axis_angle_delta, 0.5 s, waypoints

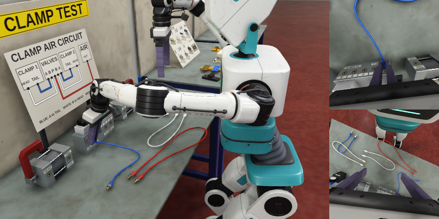R 368 -40 313, 0 0 -100, 0 100 0, 128. L 645 124 60, 34 -8 -94, 25 97 0, 13. Base. Camera 178 1015 677, 16 -87 -46, -99 -16 -4

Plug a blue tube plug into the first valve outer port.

right position: 0.2 0.0 -0.1; rotation: 0.25 0.97 0.01 0.1
left position: -0.2 0.2 0.0; rotation: -0.28 -0.96 0.01 1.5; gripper: 0.0
base: 0.1 0.0 -0.1
